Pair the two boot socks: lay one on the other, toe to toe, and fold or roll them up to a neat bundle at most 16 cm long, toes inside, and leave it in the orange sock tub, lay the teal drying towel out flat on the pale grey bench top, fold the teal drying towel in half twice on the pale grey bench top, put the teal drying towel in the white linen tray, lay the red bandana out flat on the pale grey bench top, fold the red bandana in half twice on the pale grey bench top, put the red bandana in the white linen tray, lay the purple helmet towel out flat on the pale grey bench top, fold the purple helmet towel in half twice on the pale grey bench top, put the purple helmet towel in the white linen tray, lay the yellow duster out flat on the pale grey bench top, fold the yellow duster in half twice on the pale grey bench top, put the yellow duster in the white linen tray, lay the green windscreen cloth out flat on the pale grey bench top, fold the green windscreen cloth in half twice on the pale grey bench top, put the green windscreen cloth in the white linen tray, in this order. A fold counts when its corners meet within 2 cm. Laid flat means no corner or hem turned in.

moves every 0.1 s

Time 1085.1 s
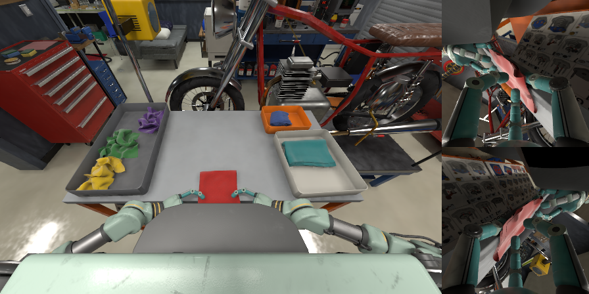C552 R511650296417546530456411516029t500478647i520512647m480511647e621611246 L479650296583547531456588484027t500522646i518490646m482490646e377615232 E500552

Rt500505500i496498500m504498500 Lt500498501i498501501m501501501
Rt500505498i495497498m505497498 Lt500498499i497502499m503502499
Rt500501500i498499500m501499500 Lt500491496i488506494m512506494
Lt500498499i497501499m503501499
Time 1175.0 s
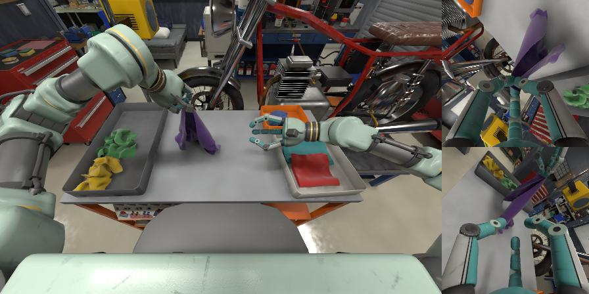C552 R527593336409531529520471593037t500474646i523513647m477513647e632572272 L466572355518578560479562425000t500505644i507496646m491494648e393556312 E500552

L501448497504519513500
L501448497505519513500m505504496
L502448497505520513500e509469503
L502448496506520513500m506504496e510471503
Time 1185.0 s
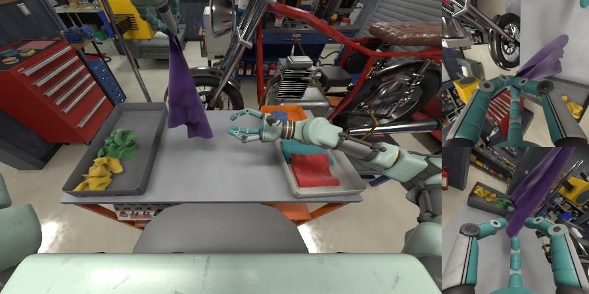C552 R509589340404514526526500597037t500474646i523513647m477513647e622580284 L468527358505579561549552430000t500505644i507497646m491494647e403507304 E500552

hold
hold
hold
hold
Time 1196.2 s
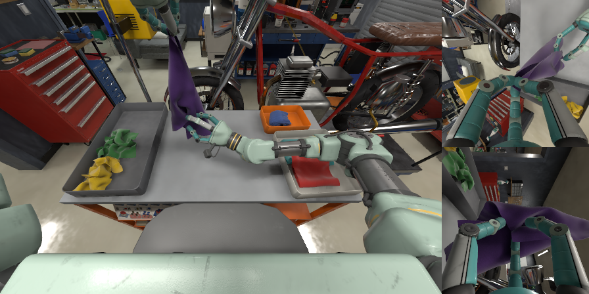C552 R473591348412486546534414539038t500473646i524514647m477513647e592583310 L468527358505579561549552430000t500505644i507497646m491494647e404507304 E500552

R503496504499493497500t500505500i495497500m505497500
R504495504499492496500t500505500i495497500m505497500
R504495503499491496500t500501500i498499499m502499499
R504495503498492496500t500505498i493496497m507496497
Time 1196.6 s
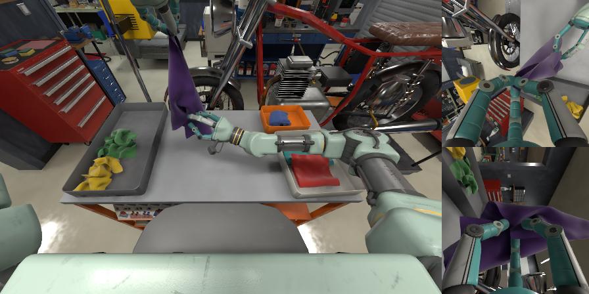C552 R474590349408490538527414543026t500479646i518510647m482510647e594581310 L468527358505579561549552429000t500505644i507497646m491494647e404507304 E500552

R503496502t500502500i499499500m501499500
Rt500506498i493496497m507496497
R501499499500499499500t500510496i488493494m512493494
Rt500498501i501501501m499501501
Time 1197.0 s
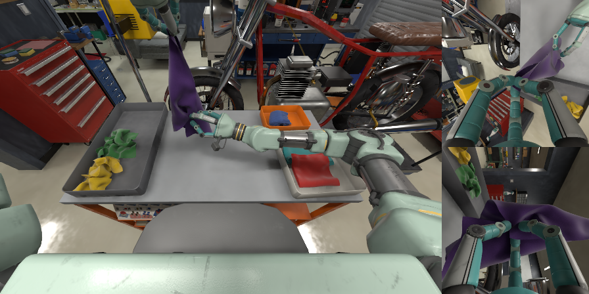C552 R474590350406492534523414545016t500483645i513508645m487507645e595581309 L468527358505579561549552429000t500505644i507497646m491494647e403507304 E500552

Rt500501500i498499500m502499500
R499498498t500504499i495498498m505497498 Li495502497
Rt500505499i495497498m505497498
Rt500502500i498499500m502499500
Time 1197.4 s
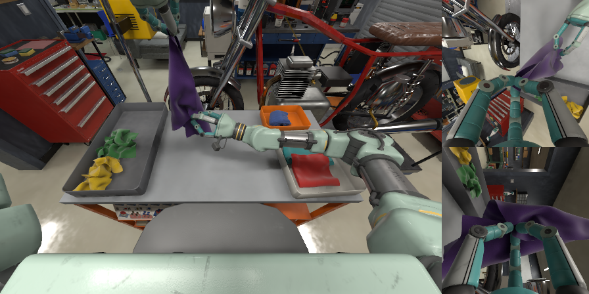C552 R475590350406493534523414545006t500487644i509505643m491505643e596581309 L468527358505579561549552430000t500505644i507497646m491494647e404507304 E500552

Rt500499501i501501501m500501501
R499497496i501501501m499501501
Rt500499501
Rt500499501i502501501m498501501
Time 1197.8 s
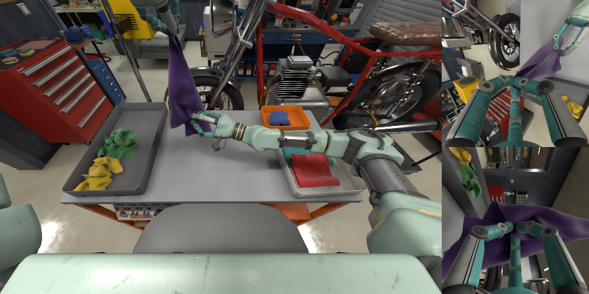C552 R474590350406493534523414545008t500487645i510505644m491505644e595581309 L468527358505579561549552430000t500505644i507497645m491494647e404507304 E500552

Rt500499501i502501501
R499498498m498501501
Rt500499500i501501501
Ri501501501
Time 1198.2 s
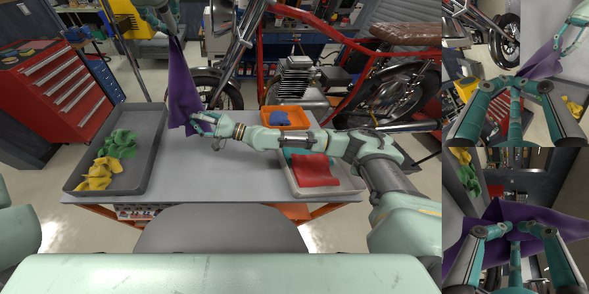C552 R474589350406493534523414545011t500486646i511506645m489506645e595581309 L468527358505579561549552430000t500505644i507497645m491494647e404507304 E500552

hold
Rt500503499i496498499m504498499
Rt500508497i490494495m510494495
Rt500513494i484491490m516491490
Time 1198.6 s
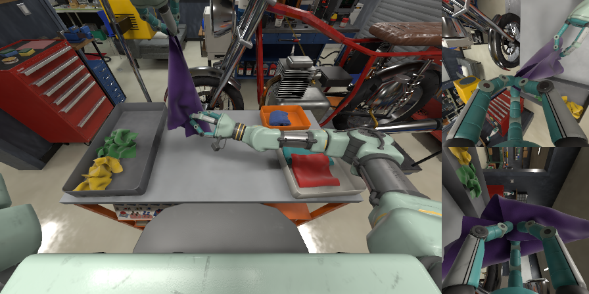C552 R474589350406493534523414545008t500487645i510506645m490506645e595581309 L468527358505579561549552429000t500505644i507497645m491494647e404507304 E500552

Rt500512494i485491490m515492490
Rm514493491
hold
hold
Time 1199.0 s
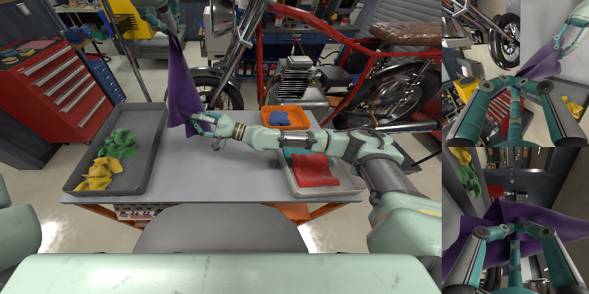C552 R474589350406493534523414545001t500491644i508504644m493503644e595581309 L468527358505579561549552429000t500505644i507497645m491494647e404507304 E500552

hold
hold
hold
hold
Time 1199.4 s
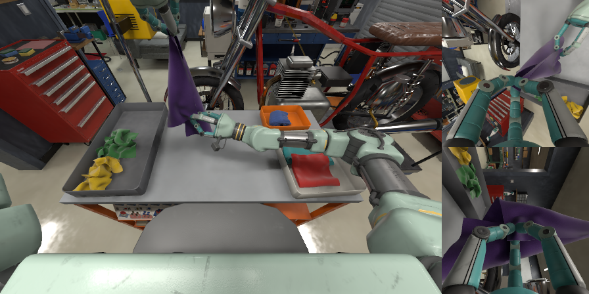C552 R474589350406493534523414545001t500491644i508504644m493503644e595581309 L468527358505579561549552429000t500505644i507497645m491494647e404507304 E500552

hold
Rt500506500i494498499m505498499
hold
hold
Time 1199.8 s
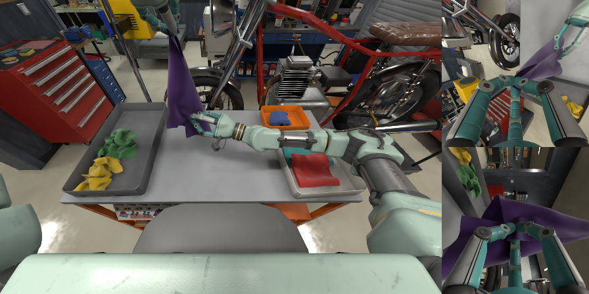C552 R474589350406493534523414545002t500491645i508505645m492504645e595581309 L468527358505579561549552429000t500505644i507497645m491494647e404507304 E500552

Rt500506498
hold
hold
hold
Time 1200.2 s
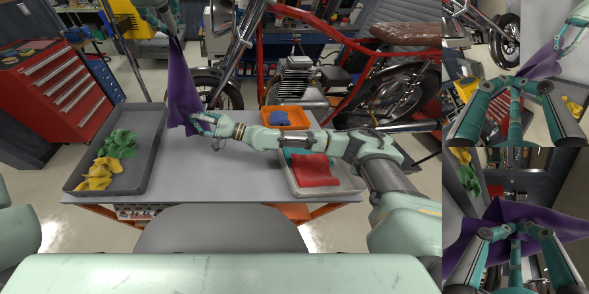C552 R474590350406493534523414545002t500492646i508505646m492505646e595581309 L468527358505579561549552430000t500505644i507497645m491494647e404507304 E500552

hold
hold
hold
hold
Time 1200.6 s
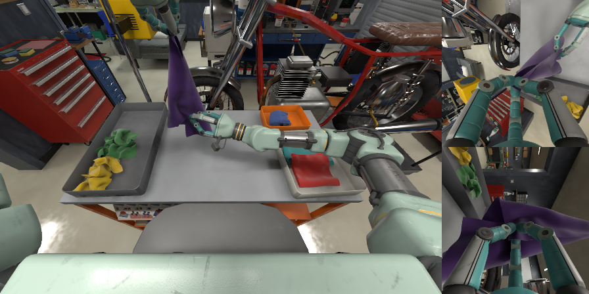C552 R474589350406493534523414545002t500492646i508505646m492505646e595581309 L468527358505579561549552430000t500505644i507497645m491494647e404507304 E500552

R504495496501499497500 L499499498500501500500
R509492494503499493500 L499499497500502499500
R517487493505498487500 L498500496500504497500
R522484491507497484500 L498500495500505496500
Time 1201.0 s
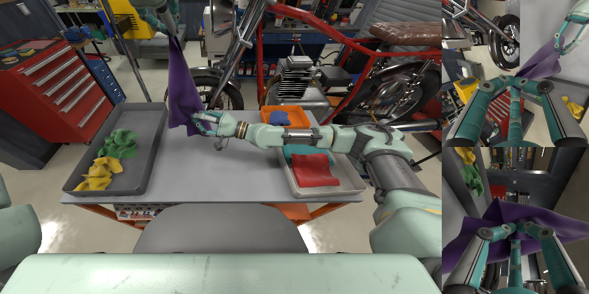C552 R477588349406498533517412543002t500492646i508505646m492505646e598574310 L468527357507579561548551429000t500505644i507497645m491494647e402508304 E500552

R525481492507496481500 L496502495500506495500e489518505
R526480492507496480500 L496503495500506495500e489519505
R526478493507496480500 L496504495499506495500e489520504
R526477493508496480500 L496505495499506495500
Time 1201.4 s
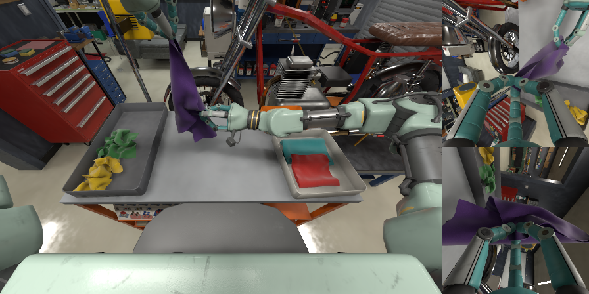C552 R485583347406515529496407536002t500492646i508505646m492505646e604551309 L467528356515578560546548425000t500505644i507497645m491494647e398513305 E500552

R527477494508496480500 L496506495499506496500
R527476495507496480500 L496505495500506496500
R528475497507496480500 L496506495500506496500
R528475498507496479500 L496506495500506495500
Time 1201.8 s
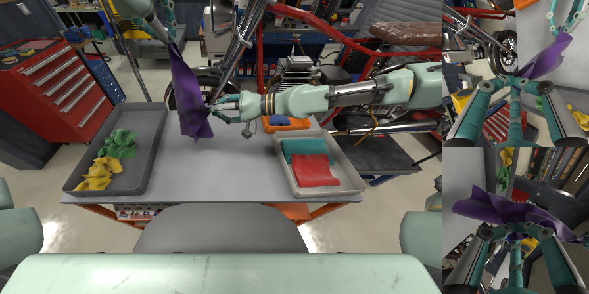C552 R494576346410534527474408528002t500492646i508505646m492505646e608531303 L466530355523578558543546422000t500505644i507497645m491494647e394518304 E500552

R528474499507496479500 L496508494499506495500
R528473500508498480500 L496508495500505496500
R528471501507501481500 L496510494500505497500
R529469502508504481500 L497512494500505498500
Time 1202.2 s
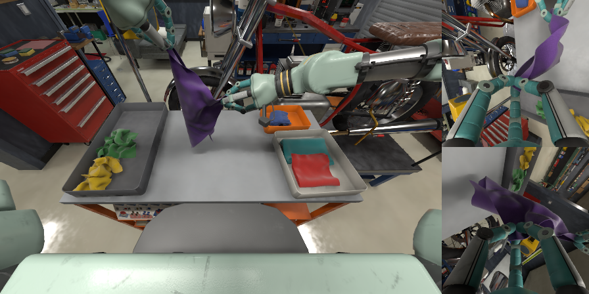C552 R504568346419551528453414519002t500492646i508505646m492505646e610518296 L465533354530577556540544419000t500505644i507497645m491494647e390523304 E500552

R529467502507506482500e492446471 L497513494500505499500
R529467503507507482500e492453471 L497514493500504500500
R527466503507508483500e495464475 L496514494501504500500
R526467503507508483500e499478480 L496516493501504500500
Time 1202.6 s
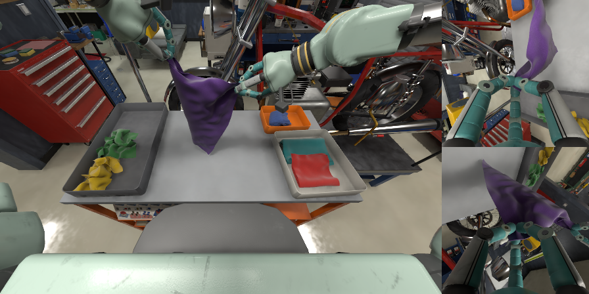C552 R514559348432563538438423517002t500492646i508505646m492505646e609502286 L464538352533577555536543417000t500505644i507497645m491494647e387528304 E500552

R526467504507508484500e501486484 L497517494500504499500
R525467504507507484500e500487486 L497517494500504500500
R522472503506506487500 L498514495500503500500
R516477502504504490500 L498510496
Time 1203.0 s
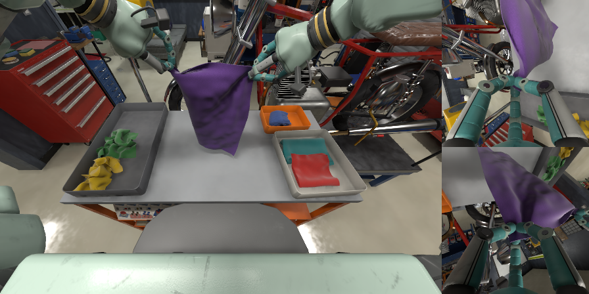C552 R523549350447570548427434517002t500492646i508505646m492505646e609497280 L463544351536576554533543416000t500505644i507497645m491494647e384534303 E500552

R509485500502503494500e498496497 L498505497
Re499500501 L499502498500501500500m507504496
hold
R501499499
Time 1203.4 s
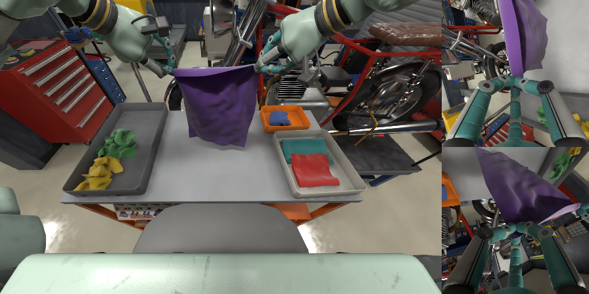C552 R525545350452572550424438517002t500493646i508505646m492505646e609496279 L463546351537576553532544416000t500505645i506497645m491495647e384535303 E500552

hold
L500499498
hold
hold
